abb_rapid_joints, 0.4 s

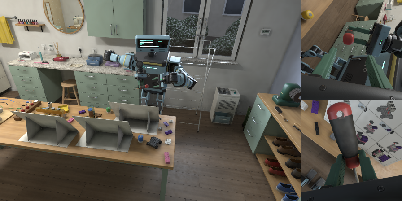R joints 139 23 -99 122 -99 71 -135, 437 -5 296, 48 21 -85, 77 -56 30, 26. L joints 103 36 -54 77 134 -96 9, 499 130 386, -37 -78 -50, -51 -28 81, 56. Torso joints 445. Base. Camera 1876 414 1057, -84 -19 -52, -24 97 3
T_ROB_R: MoveAbsJ [139.1,22.6,-99.0,121.9,-99.1,71.0,-134.6], vmax, fine, tool0;
T_ROB_R: g_MoveTo 26.4;
T_ROB_L: MoveAbsJ [103.0,35.9,-54.0,77.2,133.8,-96.1,8.5], vmax, fine, tool0;
T_ROB_L: g_MoveTo 55.8;
Set_torso [445.1];
Set_base [0.0,0.0,0.0];

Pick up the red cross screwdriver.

T_ROB_R: MoveAbsJ [139.1,22.5,-98.9,121.9,-99.1,71.1,-134.5], vmax, fine, tool0;
T_ROB_R: g_MoveTo 0.1;
T_ROB_L: MoveAbsJ [103.0,36.0,-54.0,77.2,133.8,-96.1,8.5], vmax, fine, tool0;
Set_base [0.0,-36.2,0.0];
